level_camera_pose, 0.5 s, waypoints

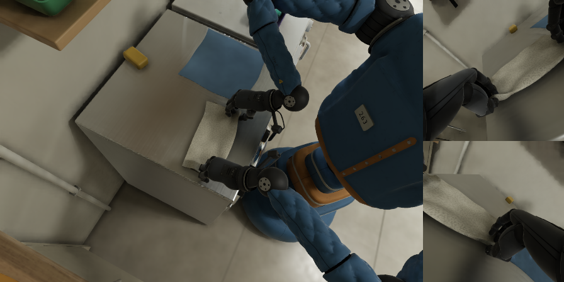R 153 744 417, -14 99 6, -90 -15 40, 19, tips 16 28 124, 25 68 124, 6 59 125, -13 57 121. L 78 744 213, -15 99 7, 91 16 -39, 1, tips 18 -43 120, 25 -61 124, 6 -60 123, -14 -59 121. Camera 1618, 9 92 39, 100 -9 0
R538686354486599506410485540019t500500500i500500500m500500500r500500500 L520686303485599507591516461001t500500500i500500500m500500500r500500500

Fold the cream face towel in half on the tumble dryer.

R538686354486599506410485540000t504535486i499481494m500490495r500499500 L519686304485599507591516461000t503478489i498519493m500509497r500503500
